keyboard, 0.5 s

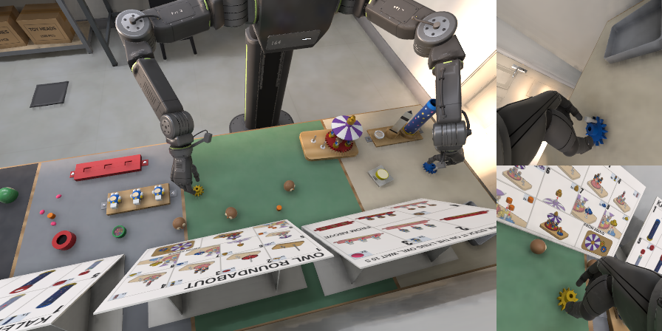R -149 684 316, 20 98 -3, -16 0 -99, 18, tips 12 18 105, 12 60 106, 5 37 62, -8 34 55, -18 33 50. L 664 687 411, 3 98 21, -99 0 14, 19, tips 13 -17 104, 13 -61 105, 5 -37 62, -8 -34 56, -18 -33 50. Base. Camera 726, 2 87 50, 100 -3 0

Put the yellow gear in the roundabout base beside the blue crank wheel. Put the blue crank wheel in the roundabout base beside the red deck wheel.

R> f13 L> d1 f10 s1
